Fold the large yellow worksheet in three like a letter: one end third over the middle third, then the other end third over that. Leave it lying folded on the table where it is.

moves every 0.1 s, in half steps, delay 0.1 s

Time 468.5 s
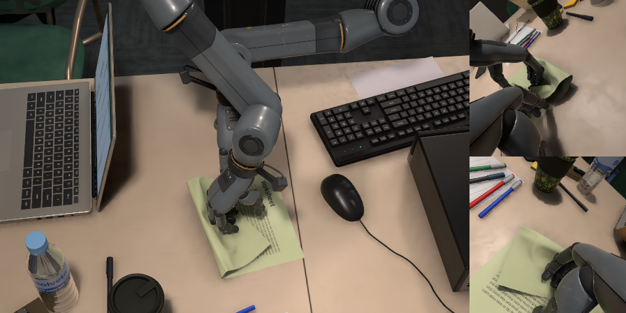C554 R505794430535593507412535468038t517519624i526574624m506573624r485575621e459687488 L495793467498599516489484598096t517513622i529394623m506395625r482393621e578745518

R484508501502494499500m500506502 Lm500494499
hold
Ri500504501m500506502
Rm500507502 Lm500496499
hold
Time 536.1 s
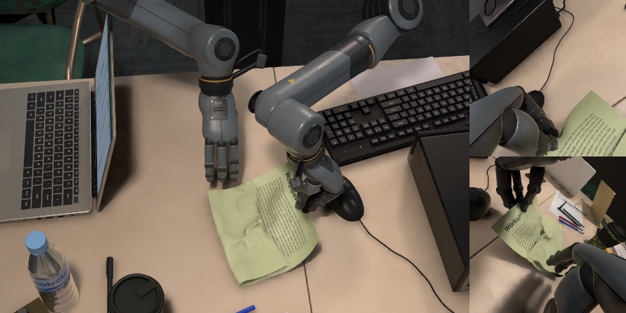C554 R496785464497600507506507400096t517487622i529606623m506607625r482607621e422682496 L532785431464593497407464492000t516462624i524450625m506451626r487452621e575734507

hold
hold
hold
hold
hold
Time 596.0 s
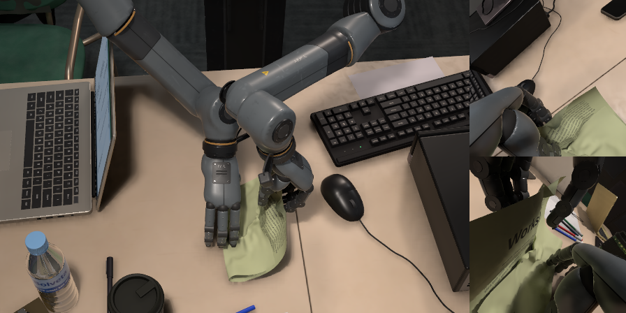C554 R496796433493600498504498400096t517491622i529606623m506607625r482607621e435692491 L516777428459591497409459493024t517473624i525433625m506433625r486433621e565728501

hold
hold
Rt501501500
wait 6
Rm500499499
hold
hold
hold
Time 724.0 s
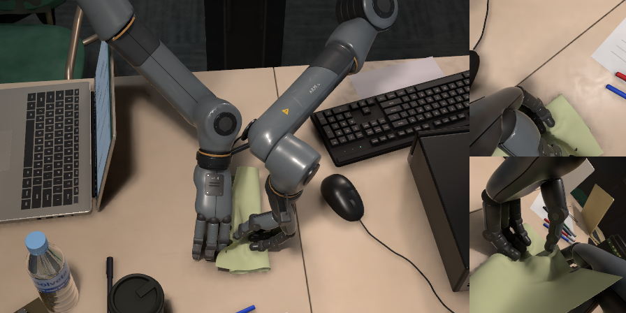C554 R490796426484599496504496400096t518491622i529606623m506607625r482607621e435694491 L504791417425566494434425494026t517475624i525432625m506432625r486432621e561728501

R490496499t499497500
R487496499t499495500
R484496501
R481498503499500503500
R481498503
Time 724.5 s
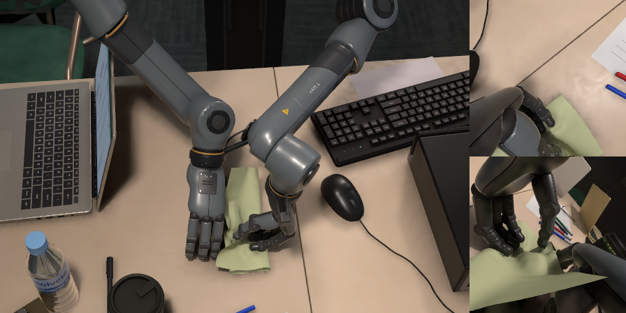C554 R487795426484599495504496400096t517487622i529606623m506607625r482607621e432693492 L504791417425566494434425494026t517475624i525432625m506432625r486432621e561728501

R482498502
R484500501
hold
hold
R500500500 Lm500500501
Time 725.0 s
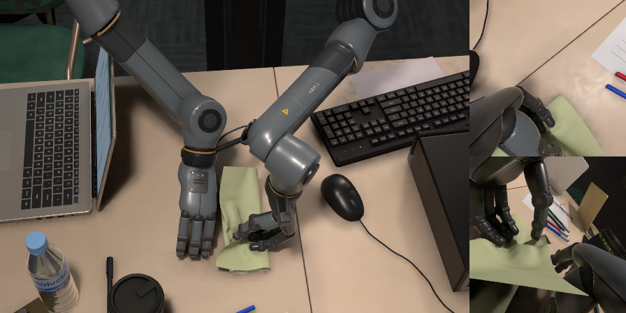C554 R483795427483598495504496400096t517487622i529606623m506607625r482607621e430692492 L504791417425566494434425494026t517475624i525432625m506432625r486432621e561728501

hold
Li500499499
hold
R496484500e497484499 Lm500499500
R490462499e490466499 Lm500499499r500499501
R490448499e483460506
R494446502502498499500e485456507 Li500500501
R497438507505498497500e479454511 Li500500501
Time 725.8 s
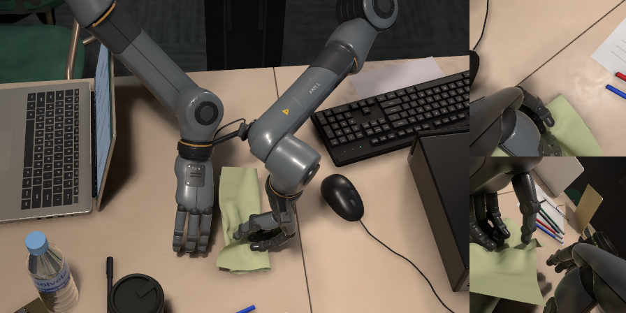C554 R482788427483598495504495400096t517487622i529606623m506607625r482607621e427686493 L504791417425566494434425494026t517475624i525432624m506432624r486432621e561728501

R501428513508496495500e475446516 Lr500499500
R505428523509494492500e477440519
R508436531509494492500e476448522
R510452534509496492500 Lr500499499
R513476535507498493500 Lm500499501
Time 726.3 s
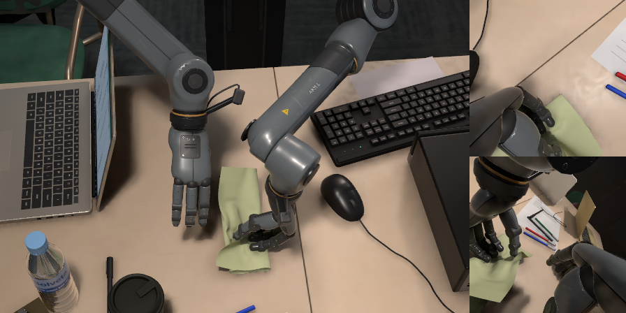C554 R483769433489599501508502400096t517487622i529606623m506607625r482607621e420671499 L504791417425566494434425495026t517475624i525432625m506432624r486432621e561728501

R520492539506500494500
R529500546504500495500
R537504550501502494500
R540504548501502494500 Lr500499501
R536508538501502494500
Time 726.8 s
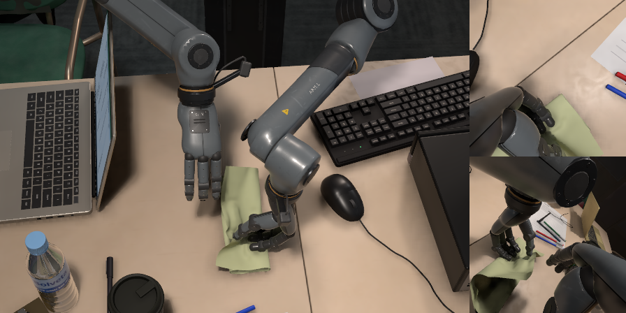C554 R490768445495600504508505400096t517487622i529606623m506607625r482607621e418671499 L504791417425566494434425495026t517475624i525432625m506432625r485432620e561728501

R530512528502502496500e515504490
R523524521503502498500
R519536514502504499500
R513542513502506499500
R509540513
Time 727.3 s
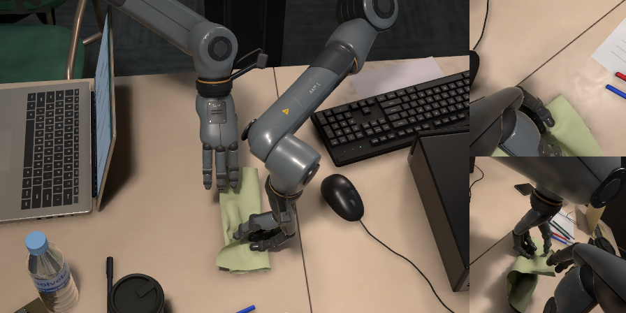C554 R496772451497600506506506400096t517487622i529606623m506607625r482607621e422674497 L504791417425566493434425495026t517475624i525432625m506432625r486432621e561728501

R502534515503504501500
R498530515503506501500
R498528515504506500500 Lm500500499
R499526517e505514497
R501522516503502501500r500499500e507508496
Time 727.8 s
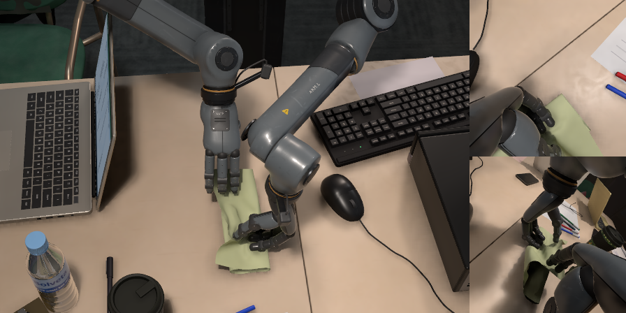C554 R497782455498600509501509400096t517487622i529606623m506607625r482608621e424682495 L504791417425566494434425495027t516475624i525432625m506432624r485431621e561728501

R500514512502504499500e503506498
R500508507 Lt501499499
hold
Lt501498499m500499501
Rm500500499
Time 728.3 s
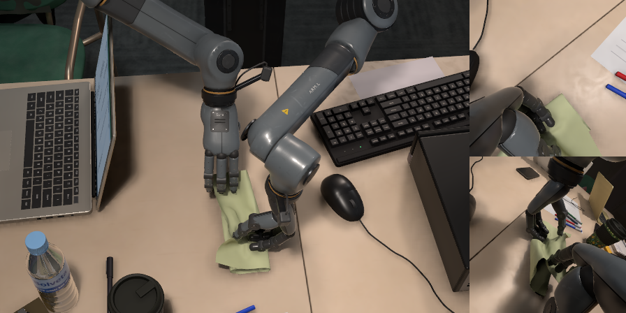C554 R497785458499600510499510400096t517487622i529606623m506607625r482607621e424683495 L504791417425566494434425495026t516475623i525432625m506432624r486432621e561728501

hold
R500506504503500501500 Lt501498500
R501512509m500499500 L500502500
R500518512506502501500
R500520512506502501500 Lt502499500
R501518509504502500500m500498501
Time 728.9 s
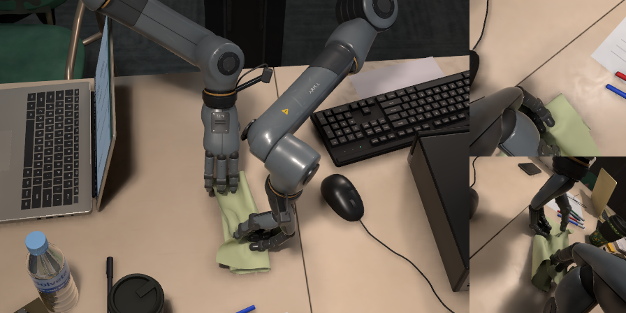C554 R497788460498599513498513401096t517488622i529607623m506608624r482607621e425685494 L504791417425566494434425495026t516474623i525432625m506432625r486432621e561728501

R500518507 Lt502499500
R500518507 Lt502499500
R499518506501502502500 L500502500
R499516506i500499500m500501500 Lt499500500
R499516506 Lt499501500
